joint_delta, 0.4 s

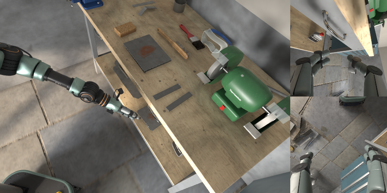R joints 53 0 55 0 -108 -90, 656 -237 205, 0 0 -100, 0 100 0, 126, tips 0 -75 146, 12 74 147, -12 74 147. L joints -21 50 89 -116 7 -40, 516 508 81, 87 -1 -48, 43 -43 79, 43, tips 0 31 145, 12 -30 146, -12 -30 146. Torso joints 734. Camera 581 130 870, -5 53 -84, 97 23 9

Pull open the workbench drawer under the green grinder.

R500500499500500500500 L537395432477370532501t500500500i500500500m500500500
